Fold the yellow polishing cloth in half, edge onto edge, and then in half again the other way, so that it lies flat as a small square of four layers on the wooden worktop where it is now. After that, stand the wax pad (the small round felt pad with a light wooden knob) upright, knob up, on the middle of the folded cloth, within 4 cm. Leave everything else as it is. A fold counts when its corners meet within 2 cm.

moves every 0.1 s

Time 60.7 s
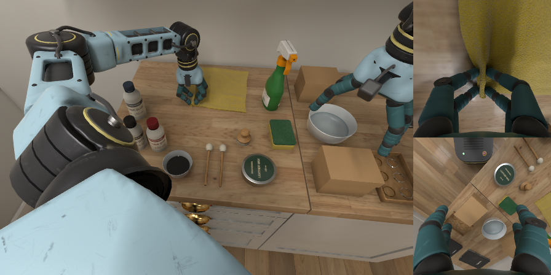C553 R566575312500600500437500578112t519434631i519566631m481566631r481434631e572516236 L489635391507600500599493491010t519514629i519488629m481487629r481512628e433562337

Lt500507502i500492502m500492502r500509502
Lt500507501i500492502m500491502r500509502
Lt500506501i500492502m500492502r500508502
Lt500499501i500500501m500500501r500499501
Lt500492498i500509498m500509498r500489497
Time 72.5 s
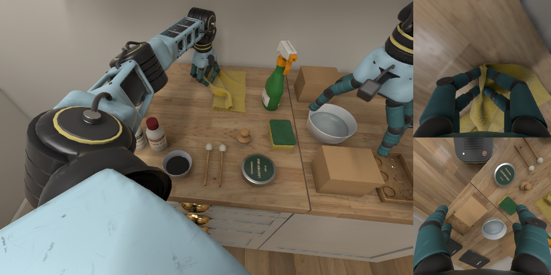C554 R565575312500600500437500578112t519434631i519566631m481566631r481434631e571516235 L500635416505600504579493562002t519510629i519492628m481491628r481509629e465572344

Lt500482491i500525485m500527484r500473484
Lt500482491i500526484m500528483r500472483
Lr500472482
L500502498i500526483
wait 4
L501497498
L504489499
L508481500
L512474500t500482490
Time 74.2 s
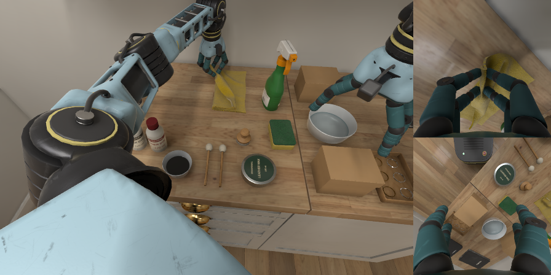C554 R566575312500600500437500578112t519434631i519566631m481566631r481434631e571516235 L507624417505600507586492550002t519510629i519492628m481491629r481509629e469568344

L520491501506522501500
L520491501506523502500
L520492501507523502500
L519493501507522502500
L517493501506519502500r500472482
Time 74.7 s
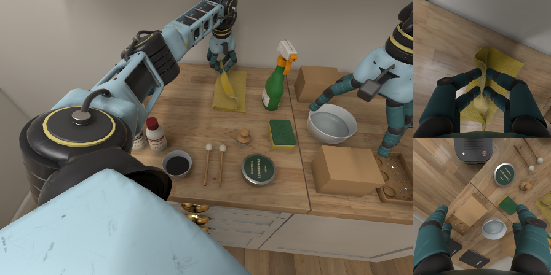C554 R565575312500600500437500578112t519434631i519566631m481566631r481434631e571516235 L515622418506599514597491520001t519510628i519492628m481491629r481509629e472567344

L513494500505514502500i500526484
L508496499
hold
hold
L499499498500501500500
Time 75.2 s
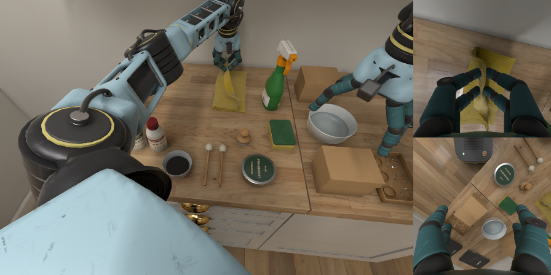C554 R565575312500600500437500578112t519434631i519566631m481566631r481434631e571516235 L519620419506598517599492508001t519510628i519493628m481491629r481509629e474567344

hold
hold
hold
L504500500503505500500
L508502503505511500500
L513504506508517501500
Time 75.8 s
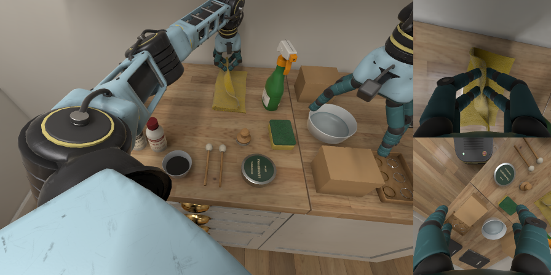C554 R565575312500600500437500578112t519434631i519566631m481566631r481434631e571516235 L520621419507598519600492503001t519510628i519493628m481492629r481509629e474567344

L515506507510519501500
L517511507510515500500
L517516507510510498500
L516520506509505496500
L515520505509502496500
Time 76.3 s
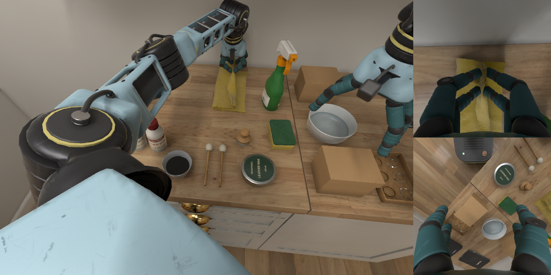C554 R565575312500600500437500578112t519434631i519566631m481566631r481434631e571516235 L526626423512595529598493484001t520510629i519493628m481492629r481509629e477569343

L510514502
L505507500
L501502498502500499500
L500499498
hold
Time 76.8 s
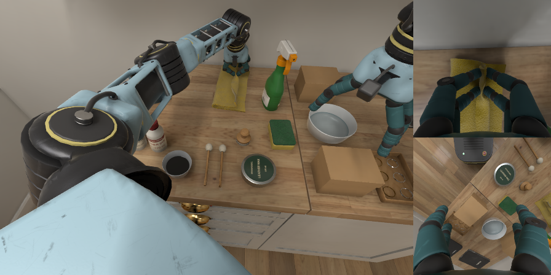C554 R565575312500600500437500578112t519434631i519566631m481566631r481434631e571516235 L529630425514593534598491483001t520510629i519493628m481492629r481509629e477572343

hold
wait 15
L503498497
L505497496501500499500t499482491r500472483
L505497496t499489495i500516491m500518490r500481490
Lt499504500i500497500m500499499r500500499
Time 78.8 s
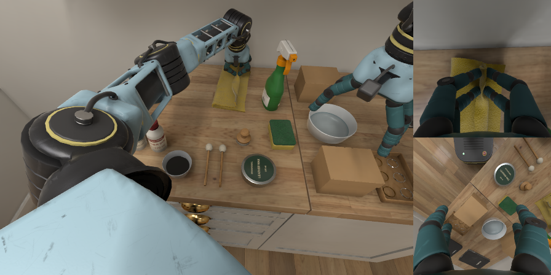C554 R565575312500600500437500578112t519434631i519566631m481566631r481434631e571516235 L530629424515593535598490483001t520510629i519493628m481492629r481509629e477572342

Lt499514502i500483503m500484502r500515502
Lt499516502i500480503m500482502r500518502
Lt500513502i500482503m500483502r500517502
Lt500505501i500492501m500492501r500508501
Lr500502500
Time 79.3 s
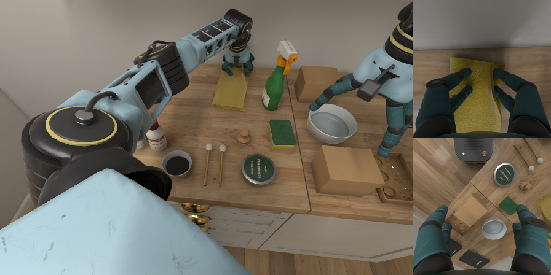C554 R565575312500600500437500578112t519434631i519566631m481566631r481434631e571516235 L531629424515592535598490483037t519527631i519474631m481474631r481527631e477572342

L501498498t500499500
L509498496501500499500m500501500
L518497495502501498500
L526495493503501496500
L529491492504501496500
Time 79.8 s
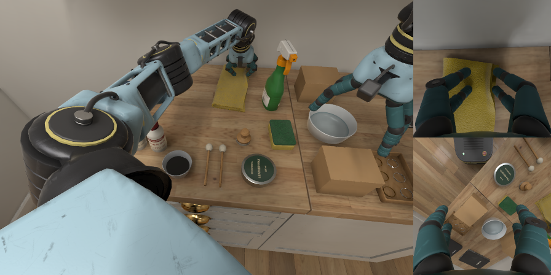C554 R565575312500600500437500578112t519434631i519566631m481566631r481434631e571516235 L535629423517592536598489482036t519526631i519473631m481474631r481526631e480572342

L524481492502500497500
L515473490499497498500
L503473483494488496500
L492480476490477494500
L484490468487468492500
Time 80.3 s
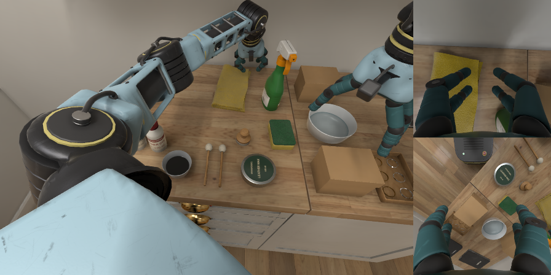C554 R565575312500600500437500578112t519434631i519566631m481566631r481434631e571516235 L540621419518592535598483492036t519526631i519473631m481474631r481526631e478570343

L480495464486462492500e472510500
L479498462486460492500
L478499461486459493500
L478499460486458494500
L478499460486458495500
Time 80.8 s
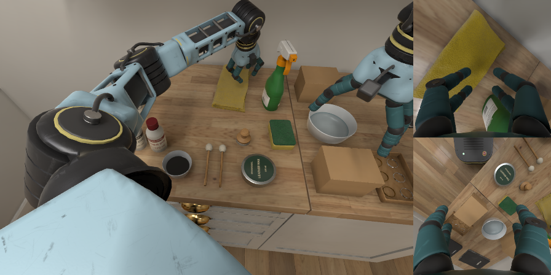C554 R565575312500600500437500578112t519434631i519566631m481566631r481434631e571516235 L533620405512596527585476547036t519526631i519473631m481474631r481526631e465574343

L478499460487458496500
L478499460487458496500
L478499461488458497500
L479499462489459498500
L482500468491465499500
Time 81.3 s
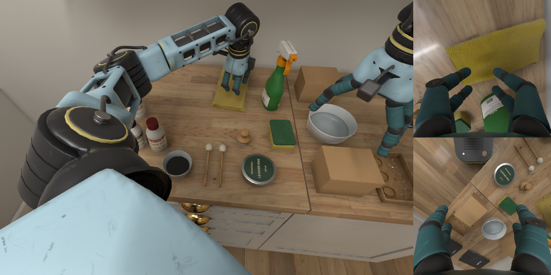C554 R565575312500600500437500578112t519434631i519566631m481566631r481434631e571516235 L524620389506599516544483588036t519526631i519473631m481474631r481526631e455575342

L485500475493473500500
L491500484495483501500
L495499491
hold
L499499497499499500500
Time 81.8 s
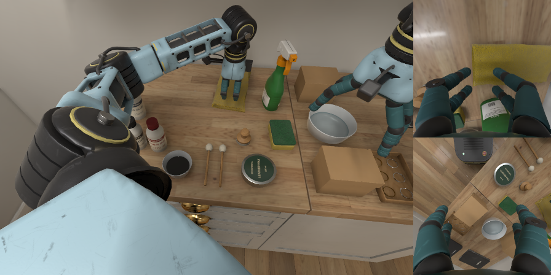C554 R566576312500600500437500578112t519434631i519566631m481566631r481434631e571516235 L520620383502599511520489597036t519526631i519474631m481474631r481526631e452575341

hold
hold
L499507499
L498516500
L497524501500501500500
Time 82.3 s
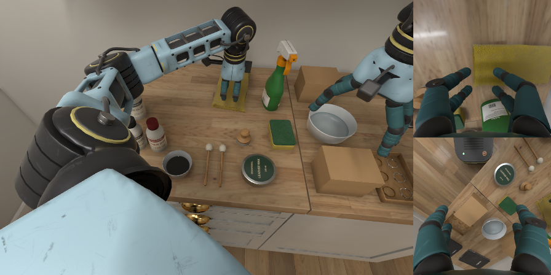C554 R566575312500600500437500578112t519434631i519566631m481566631r481434631e571516235 L520622383502599510520490597036t519526631i519473631m481474631r481526631e452576341

L496527501
L496525500
L497521499
L498518498
L500515498
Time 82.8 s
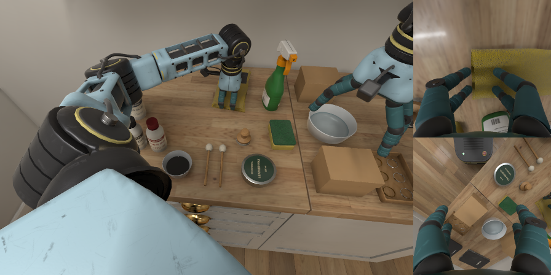C554 R566575312500600500437500578112t519434631i519566631m481566631r481434631e571516235 L519632384502599510521490597036t519526631i519473631m481474631r481526631e451578340

L500510499
L500505499
hold
hold
hold
Lt500496499i500505499m500505499r500495499
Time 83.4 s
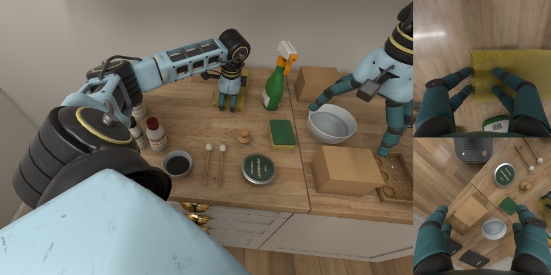C553 R566576312500600500437500578112t519434631i519566631m481566631r481434631e571516236 L519634384502599510521490597036t519526631i519474631m481474631r481526631e452579340

Lt500490497i500515496m500515496r500485496
Lt500483495i500525492m500524492r500475492
Lt500484495i500523492m500523492r500477492
L499500498t500490497i500513495m500514495r500486495
L499500498t500496500i500504500m500506499r500494499
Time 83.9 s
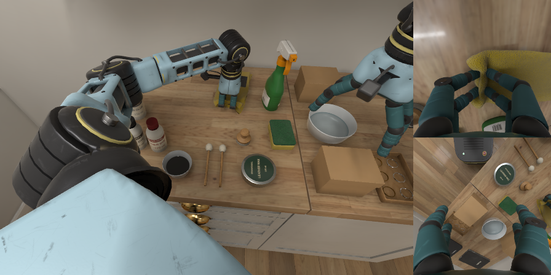C554 R566576312500600500437500578112t519434631i519566631m481566631r481434631e571516235 L519634384502599510521489597005t519512627i519491626m481491627r481511627e451579339

Lt500498501i500502501m500503500r500496500
Li500501501m500502500r500496500
Lt500496500i500504499m500505499r500494499
Lt500493498i500509496m500510496r500489496
Lt500490497i500513495m500514494r500485494
L499502499t500485493i500521489m500522488r500478488
Lt500483492i500524487m500525486r500475486
Lt500482491i500526485m500526484r500473484
Lt500481490i500526484m500526483r500472483
hold
Lm500527483
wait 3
L500501499
L500494500
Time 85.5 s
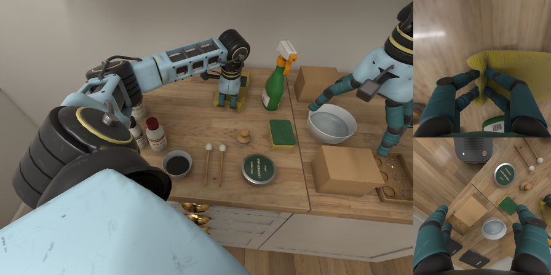C553 R566576312500600500437500578112t519434631i519566631m481566631r481434631e571516236 L519634384502599510521489597003t519511629i519492628m481492628r481510628e451579340

L500485502
L501475506
L502469510
L503469513
L504473513
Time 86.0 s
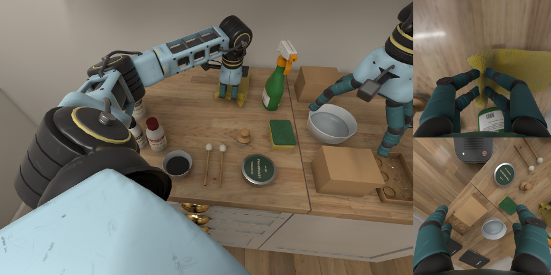C554 R566575312500600500437500578112t519434631i519566631m481566631r481434631e571516235 L520626387502599510521490597002t519511629i519492628m481492628r481509628e453576341

L503482510
hold
L500496501
hold
hold
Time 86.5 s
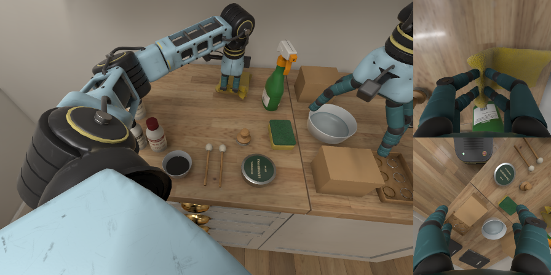C554 R565575312500600500437500578112t519434631i519566631m481566631r481434631e571516235 L520622390502599510521490597002t519511629i519492628m481492628r481509628e456575341

hold
hold
L500499499
hold
hold
L500499499
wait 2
L502492506498501501500
L504485515495501501500
L507480526492502502500
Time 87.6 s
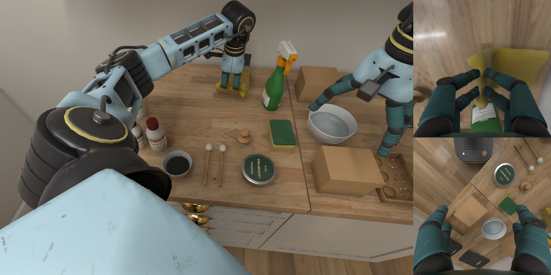C554 R566575312500600500437500578112t519434631i519566631m481566631r481434631e571516235 L521620392502600508522492597002t519511629i519492628m481492628r481509628e459575342

L510481533492502502500
L511490536495502501500
L511500535500501500500
L509510531506501498500
L507516527510501497500
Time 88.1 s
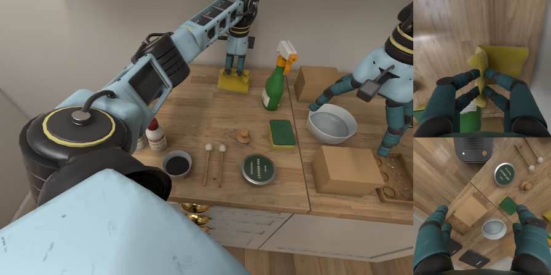C554 R565576312500600500437500578112t519434631i519566631m481566631r481434631e571516235 L525617406501600501524499597002t519510629i519492628m481492628r481509628e478568343

L505520524513500495500
L505522523514500495500
L505521521513500495500
L505519518512500495500
L503513512i500526484
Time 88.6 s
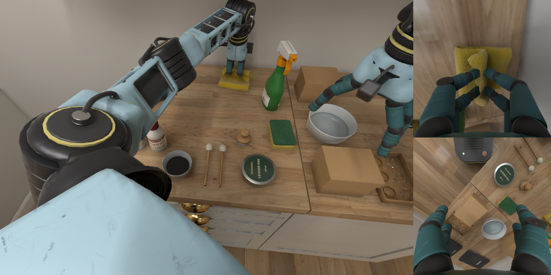C554 R565575312500600500437500578112t519434631i519566631m481566631r481434631e571516235 L527626416507598516523482596002t519511629i519492628m481492628r481509629e480570342

hold
L500502501503500499500
hold
hold
hold
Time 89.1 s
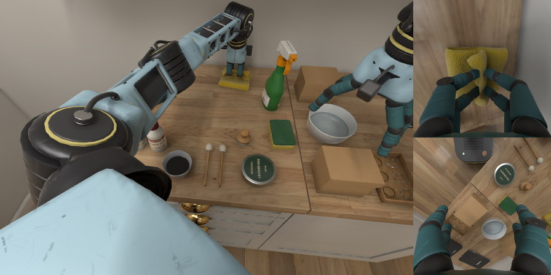C554 R565575312500600500437500578112t519434631i519566631m481566631r481434631e571516235 L528628418509597521523478595002t519511629i519492628m481492628r481510629e480571342

Lt500484492i500522487m500523486r500476485
Lt500497498i500506496m500507496r500492495
Lt500512501i500487502m500487502r500512501
Lt500518502i500479503m500479503r500519502
Lt500519502i500477503m500477503r500521502
Lt500510501i500486502m500486502r500513502
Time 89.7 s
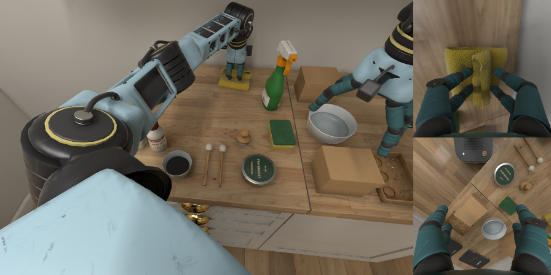C554 R565575312500600500437500578112t519434631i519566631m481566631r481434631e571516235 L528628418509597521523477595040t519529631i519473631m481473631r481527631e480571342

Lt500503501i500495501m500495501r500505501
Lt500499500
L500494499i500502500m500502500r500498500
L500487501t500495499i500507499m500508498r500492499
L501478504t500497500i500506499m500506499r500494499
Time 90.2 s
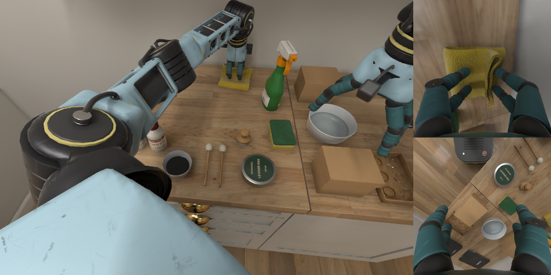C554 R565575312500600500437500578112t519434631i519566631m481566631r481434631e571516235 L528626418509597521523477595037t519527631i519474631m481474631r481526631e480570342

L501470504t500503500i500498500m500499500r500501500
L501467503t500510500i500489500m500489500r500511500
L499468499501500500500t500511500i500487500m500486500r500513500
L499476497r500510500
L498485496i500495500m500494500
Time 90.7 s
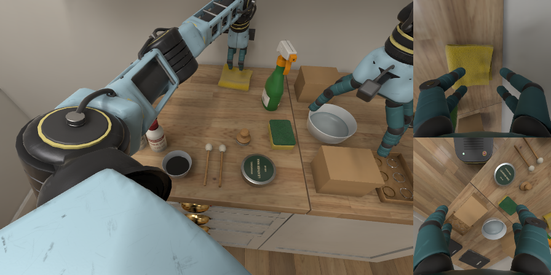C554 R565575312500600500437500578112t519434631i519566631m481566631r481434631e571516235 L528615420509597522523477595058t519538631i519463631m481463631r481536631e481565343

hold
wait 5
L499499497
hold
hold
hold
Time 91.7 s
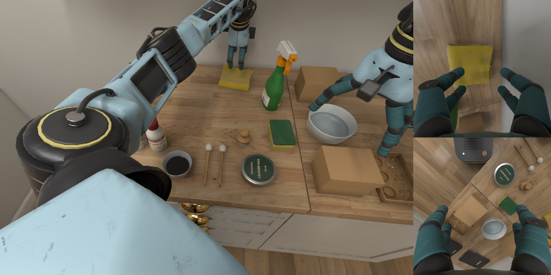C554 R565575312500600500437500578112t519434631i519566631m481566631r481434631e571516235 L528614419509597522523477595059t519538631i519462631m481462631r481538631e480565343

L499499487501501501500t500495500i500505500m500505500r500495500
L498499476501503502500
L498499459502506504500t500495500i500505500m500505500r500495500e461523499
L497499446502508506500t500495500i500505500m500505500r500495500
L497499436502510508500t500495500i500505500m500505500r500495500
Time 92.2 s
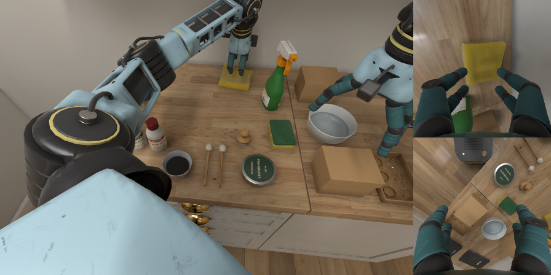C554 R565575312500600500437500578112t519434631i519566631m481566631r481434631e571516235 L528614407506597524529475592047t519531631i519468631m481468631r481532631e469571343

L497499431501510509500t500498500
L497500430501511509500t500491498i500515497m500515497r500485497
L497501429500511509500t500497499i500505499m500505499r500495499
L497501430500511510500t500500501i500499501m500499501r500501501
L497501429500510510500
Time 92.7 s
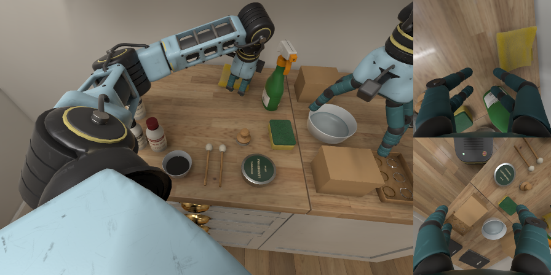C554 R566575312500600500437500578112t519434631i519566631m481566631r481434631e571516235 L526614381498596527545477586036t519527631i519475630m481475631r481525631e456574342

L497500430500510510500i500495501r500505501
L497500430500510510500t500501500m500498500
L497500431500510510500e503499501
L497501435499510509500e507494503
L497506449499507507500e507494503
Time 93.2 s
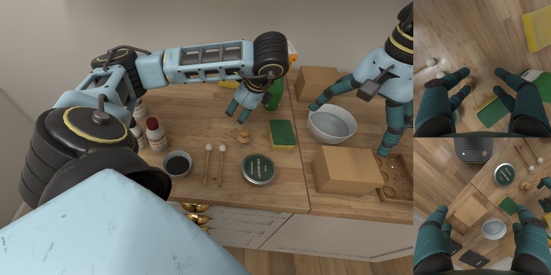C554 R565575312500600500437500578112t519434631i519566631m481566631r481434631e571516235 L525614354490595530559482578041t519529631i519471631m481472631r481529631e455574342

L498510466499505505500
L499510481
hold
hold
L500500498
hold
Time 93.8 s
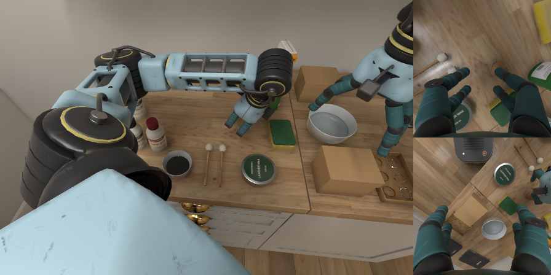C554 R565575312500600500437500578112t519434631i519566631m481566631r481434631e571516235 L525617348488595529562485577041t519529631i519471631m481472631r481529631e456574342

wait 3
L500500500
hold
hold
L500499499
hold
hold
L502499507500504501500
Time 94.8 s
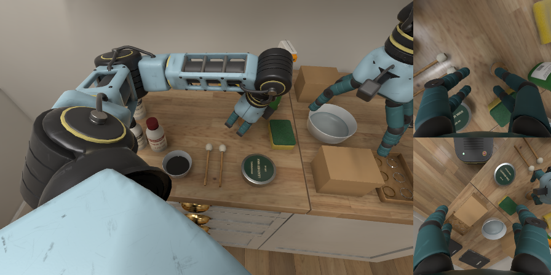C554 R565575312500600500437500578112t519434631i519566631m481566631r481434631e571516235 L525618348488595529562485577041t519529631i519471631m481472631r481529631e456574342

L503500516499509502500
L505501526499513504500
L506501532499516504500
L507501534499518504500
L506503532499518504500
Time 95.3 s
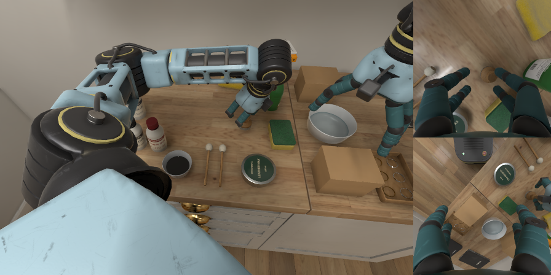C554 R565575312500600500437500578112t519434631i519566631m481566631r481434631e571516235 L527618358488595529575489566041t519529631i519471631m481472631r481529631e457573343

L505508524499513503500
L503514514500508502500
L501518506
L500518501
L500513499
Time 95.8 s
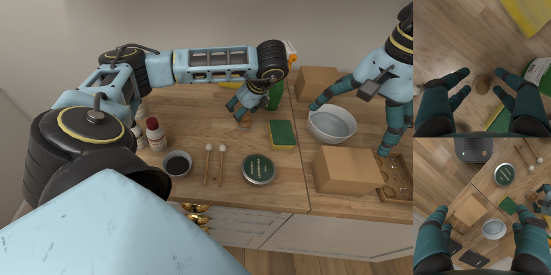C554 R565575312500600500437500578112t519434631i519566631m481566631r481434631e571516235 L528624365489595529582493556041t519529631i519471631m481472631r481529631e458573343

hold
hold
hold
hold
Lt500495500i500505500m500505500r500495500
hold
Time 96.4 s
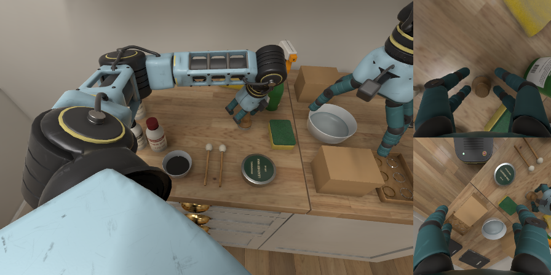C554 R565575312500600500437500578112t519434631i519566631m481566631r481434631e571516235 L528625365489595530582492556040t519528631i519472631m481472631r481528631e458574342

Lt500495500i500505500m500505500r500495500
Lt500495500i500505500m500505500r500495500
Lt500495500i500505500m500505500r500495500
Lt500495500i500505500m500505500r500495500
Lt500495500i500505500m500505500r500495500
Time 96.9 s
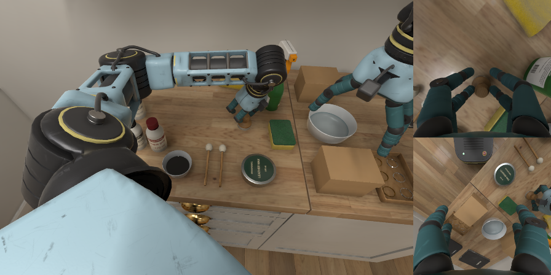C554 R565575312500600500437500578112t519434631i519566631m481566631r481434631e571516235 L528625365489595530582492556023t519519631i519480631m481479631r481521631e458574342

Lt500495500i500505500m500499500r500499500
Lt500495500i500505500m500499500r500500499
Lt500495500i500505500
Lt500495500i500505500
Lt500495500i500505500
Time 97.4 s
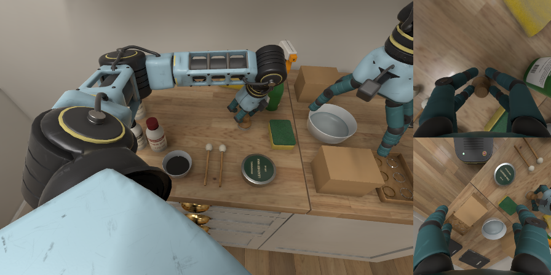C554 R565575312500600500437500578112t519434631i519566631m481566631r481434631e571516235 L528625365489595530582492556009t519512631i519487631m481479631r481521631e458574342

Lt500495500i500505500r500501500
Lt500495500i500505500
Lt500495500i500505500
Li500505500
Lt500497498i500504498m500506498r500496499
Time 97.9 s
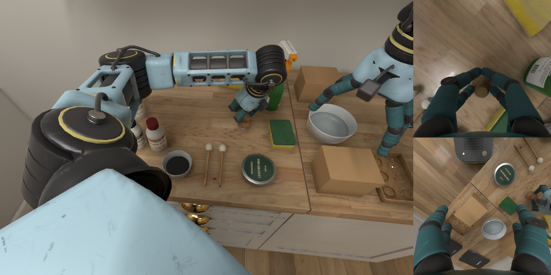C554 R565575312500600500437500578112t519434631i519566631m481566631r481434631e571516235 L528625365489595530582492556000t519506632i519492632m481479631r481522631e458574342

Lt500496498i500506497m500508498r500494499
Lt500498499i500504499m500502500r500499500
Lt500496499i500506498m500504499r500496499
hold
hold
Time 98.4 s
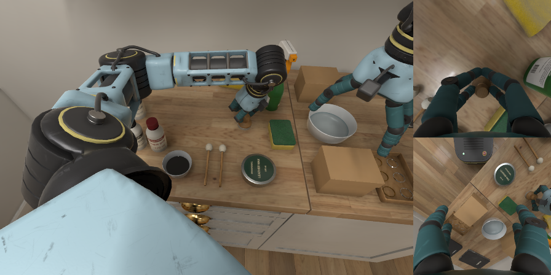C554 R565575312500600500437500578112t519434631i519566631m481566631r481434631e571516235 L528625365489595530582492556000t519505631i519493631m481481631r481521631e458574342

Lt500496498
hold
Lt500497498
hold
Li500505497
hold
hold
Lt500497499
hold
hold
Li500504498
Lt500498499
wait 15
Lt500498499i500503498
L499497499
L499489499
L499479500
L499470508t500499499
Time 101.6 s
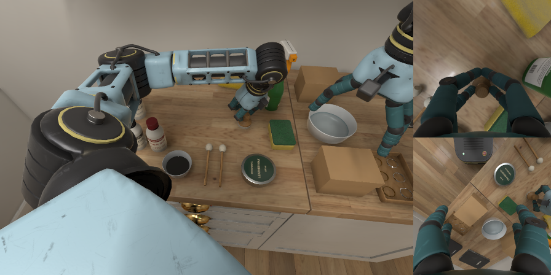C554 R565575312500600500437500578112t519434631i519566631m481566631r481434631e571516235 L528623365489595530582492556000t519505631i519492630m481481631r481520631e458573343

L499467519500501500500
L499470537500502500500
L499475553500503500500
L498482564500504500500
L497489569501504500500t500498499
